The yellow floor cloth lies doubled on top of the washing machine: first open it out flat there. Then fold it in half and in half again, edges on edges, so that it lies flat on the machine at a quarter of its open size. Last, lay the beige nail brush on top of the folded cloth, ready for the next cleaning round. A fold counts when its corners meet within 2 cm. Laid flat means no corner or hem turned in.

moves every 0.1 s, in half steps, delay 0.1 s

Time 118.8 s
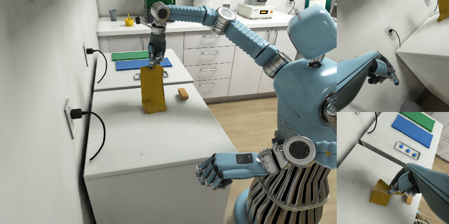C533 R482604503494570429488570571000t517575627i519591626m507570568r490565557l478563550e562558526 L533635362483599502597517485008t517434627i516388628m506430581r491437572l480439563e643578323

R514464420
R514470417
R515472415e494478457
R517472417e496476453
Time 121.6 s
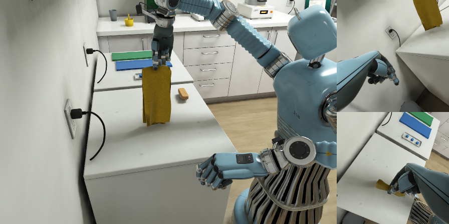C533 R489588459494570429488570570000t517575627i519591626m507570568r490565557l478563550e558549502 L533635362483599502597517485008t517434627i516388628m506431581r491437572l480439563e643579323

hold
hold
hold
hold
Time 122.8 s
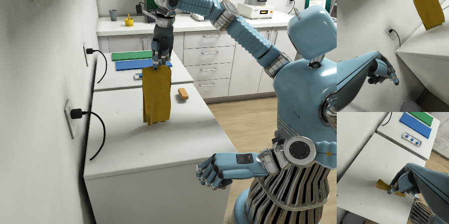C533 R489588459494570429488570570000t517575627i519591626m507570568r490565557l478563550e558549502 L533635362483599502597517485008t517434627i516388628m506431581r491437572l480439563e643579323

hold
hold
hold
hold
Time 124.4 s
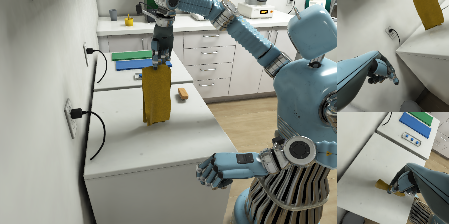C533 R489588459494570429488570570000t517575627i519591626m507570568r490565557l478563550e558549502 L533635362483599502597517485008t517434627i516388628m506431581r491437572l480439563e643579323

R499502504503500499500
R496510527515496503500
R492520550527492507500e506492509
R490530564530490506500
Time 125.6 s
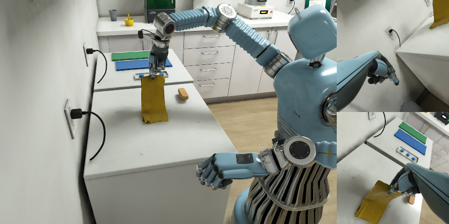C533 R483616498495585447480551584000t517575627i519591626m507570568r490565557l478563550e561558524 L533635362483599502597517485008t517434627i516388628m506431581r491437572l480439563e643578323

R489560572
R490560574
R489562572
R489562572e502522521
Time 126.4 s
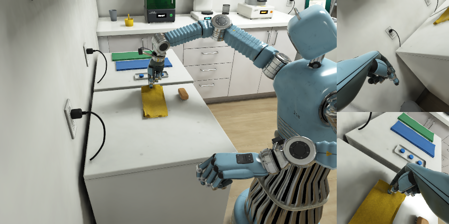C533 R478642528495585447480551584000t517575627i519591626m507570568r490565557l478563550e562570536 L533635362483599502597517485008t517434627i516388628m506431581r491437572l480439563e643579323

R500506507
hold
hold
hold
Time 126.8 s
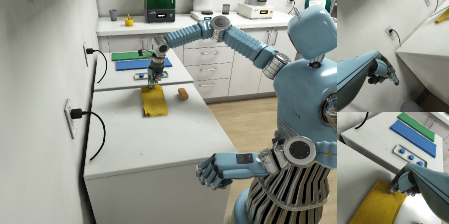C533 R478643529494585447480551584000t517575627i519591626m507570568r490565557l478563551e562571536 L533635362483599502597517485008t517434627i516388628m506431581r491437572l480439563e643579323

Rt500509497i501494497m500498501r500500502l501499503
Rt499497501i498511501m500499505r500499509
Rt499487501i498520502m500499508r500499508l502498510
Rt499484500i498523501r500499510l501499505
Rt499490500i499515500m500501505
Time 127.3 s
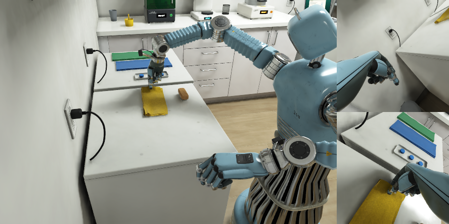C533 R478643529494585447480551584003t517568628i517606628m507569574r490563566l479561558e562571536 L533635362483599502597517485008t517434627i516388628m506431581r491437572l480439563e643579323

Rt500498500m500500506l501500502
Rt500499500r500501502l501500502
Rt501502499l501500502
Rt500503498l501500502
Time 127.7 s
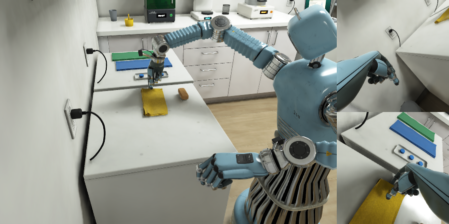C533 R478643529494585447480551584018t517559629i516617628m507570581r490563572l479561560e562571536 L533635362483599502597517485008t517434627i516388628m506431581r491437572l480439563e643579323

Rt500502499
Rt499501499l501500502
R500494500
R500466507503496499500
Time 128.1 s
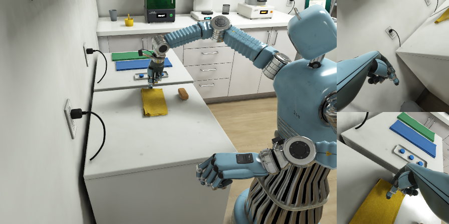C533 R478643529495585447480551584016t517560627i516617628m507570581r490563572l479561562e562571536 L533635362483599502597517485008t517434627i516388628m506431581r491437572l480439563e643579323

R504436512504490501500t499501500
R518440505509474501500
R531460494514458500500
R534476487516450501500e540486533
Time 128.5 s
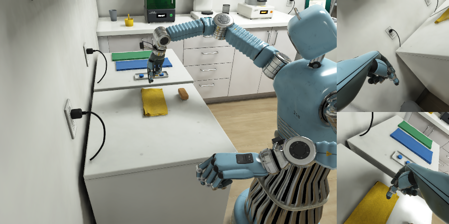C533 R481632531501588452467546583016t517561627i516617628m507570581r490563572l479561563e568567540 L533635362483599502597517485008t517434627i516388628m506431581r491437572l480439563e643579323

R536484483517450504500
R539490483515450506500
R538490480514450505500
R538488480514450507500
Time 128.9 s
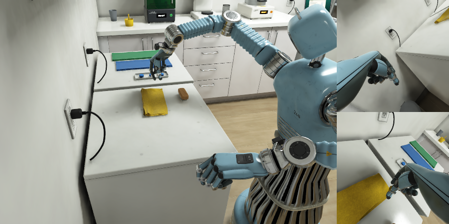C533 R488629528513593465440535571016t517561628i516617628m507570581r490563572l479561563e576567547 L533635362483599502597517485008t517434627i516388628m506431581r491437572l480439563e643578323

R540490481513450509500
R541490482512450511500
R541490482510452510500
R541490482509452511500
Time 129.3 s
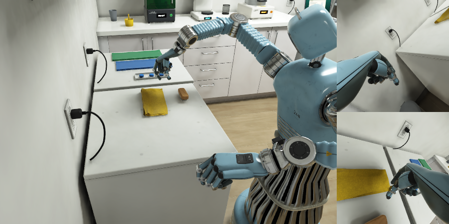C533 R498627524516597484412521542016t517561628i516617628m507570581r490563572l479561563e591573558 L533635362483599502597517485008t517434627i516388628m506431581r491437572l480439563e643578323

R543490484508450513500
R545490485507450515500
R543490484506450516500e562558526
R545490485504450515500e561564521
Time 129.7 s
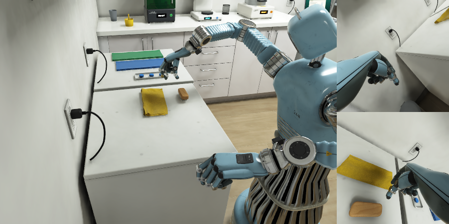C533 R508624521509600497401509506016t517561628i516617628m507570581r490563572l479561563e605584564 L533635362483599502597517485008t517434627i516388628m506431581r491437572l480439563e643578323

R542492485503454514500e560554515
R526496491500472507500
hold
R500500500498500499500
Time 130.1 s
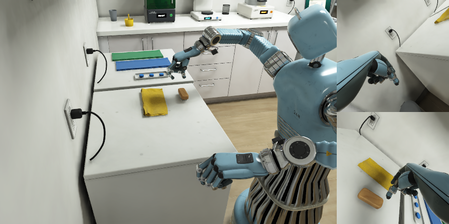C533 R514623518500600501402500479016t517561628i516617628m507570581r490563572l479561563e614591566 L533635362483599502597517485008t517434627i516388628m506431581r491437572l480439563e643578323

hold
hold
Rt499497501i500506501m500500504
Rt499486502i502518502m499509522
Rt499473501i506528501m498544544
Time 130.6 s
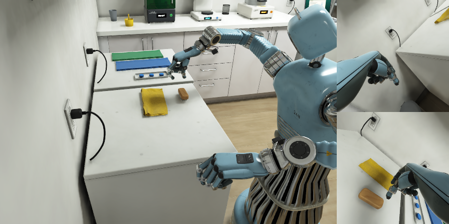C533 R514623518500600500402500480020t517559628i516621628m507570584r490563572l479561563e613591566 L533635362483599502597517485008t517434627i516388628m506431581r491437572l480439563e643578323

Rt500473500i506528499m499570541
Rt500481498i507517498m501570519
Rt500484497i504509498
Rm501518497
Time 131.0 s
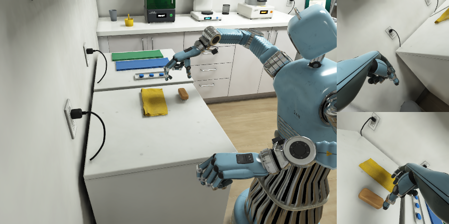C533 R514623518500600500402500480103t516529628i524652628m506645630r490563572l479561563e613591566 L533635362483599502597517485008t517434627i516388628m506431581r491437572l480439563e643578323

Rt500494498
hold
Ri500501500
hold
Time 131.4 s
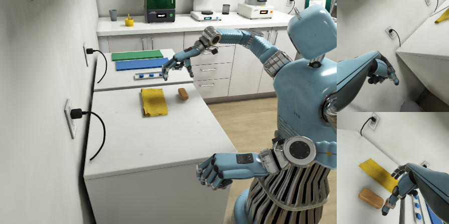C533 R514623518500600500402500480108t516521626i525655627m506655628r490563572l479561563e613591566 L533635362483599502597517485008t517434627i516388628m506431581r491437572l480439563e643578323

hold
Rt500501500
R504502498t500506500i500494500m500495500
R516520487t500509503i500488500m500488500
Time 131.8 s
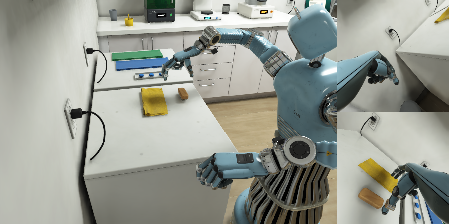C533 R514623518500600500402500480108t516523626i525655627m506655628r490563572l479561563e614591566 L533635362483599502597517485008t517434627i516388628m506431581r491437572l480439563e643578323

R529540476t500510501i500488500m500488500
R530556477t500508500i500488500m501488500
R523564482t500512499i500488500m501488500e516514501
R511560491i500488500m500488500e507504500
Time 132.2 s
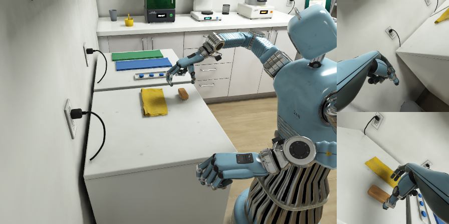C533 R520633514500600500402500480088t516535628i525639627m507639627r490563572l479561563e617594567 L533635362483599502597517485008t517434627i516388628m506431581r491437572l480439563e643579323

R504548498t500508498i500495500m500495500e501490498
R503538499t500506499i500496500m500496500e500484500
R500530500t500504500e500486500
R500514500t500505500 L500500500
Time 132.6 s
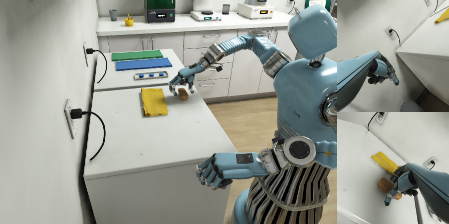C533 R520643513500600500402500480069t516544628i525629627m507630627r490563572l479561563e618591566 L533635362483599502597517485008t517434627i516388628m506431581r491437572l480439563e643578323

R500504500t500505500
Rt500501500i500499500m500499500
Rt500502500i500497500m500497500r500500497l501500498
Rt500505500i500495500m500495500r500500499l501500500
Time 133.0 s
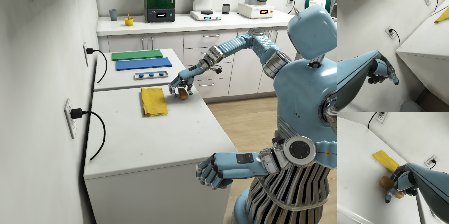C533 R520644513500600500402500480063t516548628i525628627m507628627r491563572l479561563e618591566 L533635362483599502597517485008t517434627i516388628m506431581r491437572l480439563e643579323

Ri500495500m500495500
Rt500505500i500495500m500495500
Rt500505500i500495500m500495500
Rt500505500i500495500m500495500
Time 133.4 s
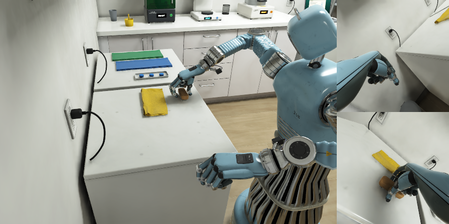C533 R520644513500600500402500480051t516554628i525621627m507622627r491563572l480561562e618591566 L533635362483599502597517485008t517434627i516388628m506431581r491437572l480439563e643579323

Rt500504500i500495500m500495500
Rt500504499i500495500m500495500
Rt500504499i500495500m500495500
Rt500499500i501500500m500499500
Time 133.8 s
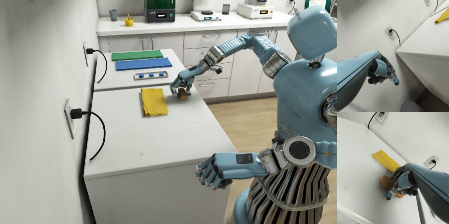C533 R520644513500600500402500480040t516559627i525616627m507616628r491563572l480561562e618591566 L533635362483599502597517485008t517434627i516388628m506431581r491437572l480439563e643579323

Rt500501500i500499500m500498499r500500499
Rt500504500i500496500m500496499r500499496l500500497
Rt500508500i499495500m500495499l501500496
Ri499495499r500500496
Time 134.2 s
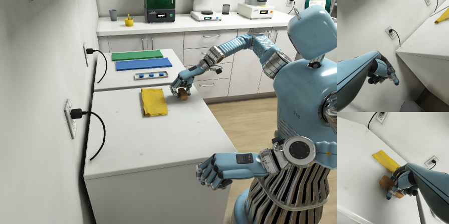C533 R520644513500600500402500480038t517560627i526615628m507615627r491563570l479561560e618591566 L533635362483599502597517485008t517434627i516388628m506431581r491437572l480439563e643579323

Rt500507499i499494499m500494499r500500496l501500497
Rr499500496l501500497
Rr499500496l500500497
Rr499500496l500500497
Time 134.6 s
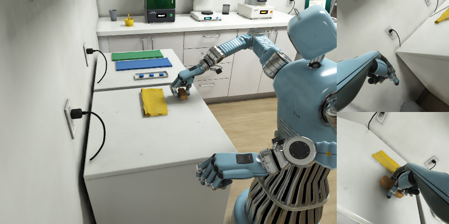C533 R520644513500600500402500480035t516563627i525615628m507614627r491562565l479561556e618591566 L533635362483599502597517485008t517434627i516388628m506431581r491437572l480439563e643579323

hold
Rr500500496l500501497
hold
R502502501
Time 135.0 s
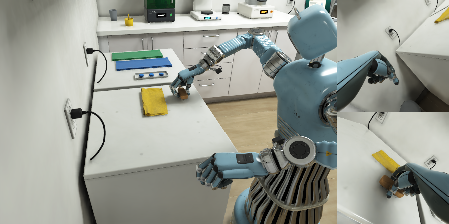C533 R520644513500600500402500480035t516563627i525615628m507614627r491562561l478562552e618591566 L533635362483599502597517485008t517434627i516388628m506431581r491437572l480439563e643579323

Rr499502498l501501499
hold
hold
R502464501r500502499
R494428498
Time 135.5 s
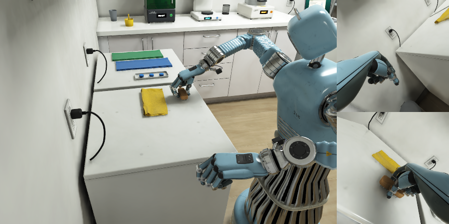C533 R520644513501600500402501480035t516563627i525614628m507614627r490563559l478563551e618591566 L533635362483599502597517485008t517434627i516388628m506431581r491437572l480439563e643579323

R466426486
R436446477
R415472472500502500500
R408490468 L500500500
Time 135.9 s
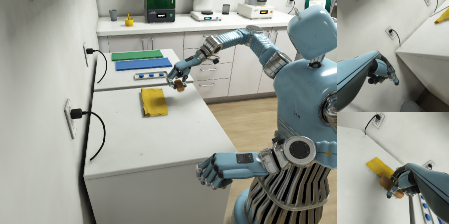C533 R513631511501600500402501480034t516563627i525614628m507614628r491564558l478563551e610585565 L533635362483599502597517485008t517434627i516388628m506431581r491437572l480439563e643579323

R406498467499504502500
R408504468e411452453
R419522473501502503500
R437536478
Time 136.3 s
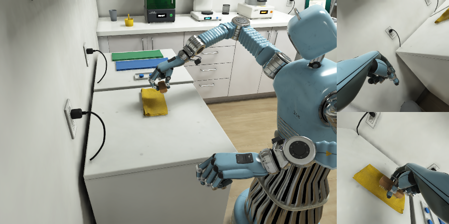C533 R490631503502600500402502482034t516563627i525614628m507614628r491564558l478563551e584572554 L533635362483599502597517485008t517434627i516388628m506431581r491437572l480439563e643578323

R466548489501502503500
R490544498
R500536500 L503498499
R502526501 Lm499500500
